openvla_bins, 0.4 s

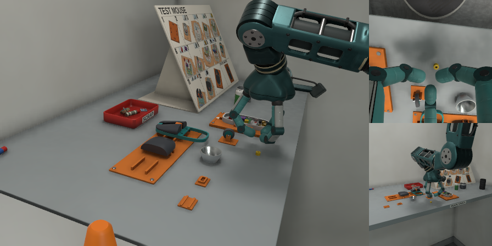R 157 32 683, -9 92 38, -72 21 -67, 18, tips 0 -17 136, 15 9 136, -15 9 137. Base. Camera 307, 8 -92 -38

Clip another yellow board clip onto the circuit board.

127 140 125 128 128 128 31 128 128 128 128 128 128 128 128 128 128 128 128
